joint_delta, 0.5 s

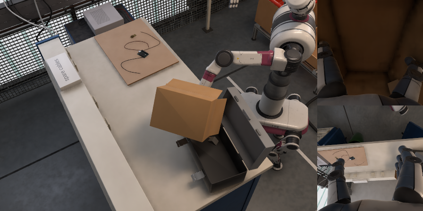R joints 146 45 65 106 -53 -79 -80, 460 -170 1336, 22 22 -95, -71 71 0, 126, tips 0 -75 145, 23 74 147, 0 74 147, -23 74 147. L joints 91 1 -39 73 80 89 -14, 547 630 1193, 15 74 66, 4 66 -75, 126, tips 0 91 131, 23 -95 136, 0 -95 136, -23 -95 136. Torso joints 305. Camera 310 1576 2525, 22 -57 -79, -96 -28 -7

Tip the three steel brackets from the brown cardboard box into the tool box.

R500500500501500500500500i500500500 L468523463407523586399500t500533464i500483479m500483477r500482479
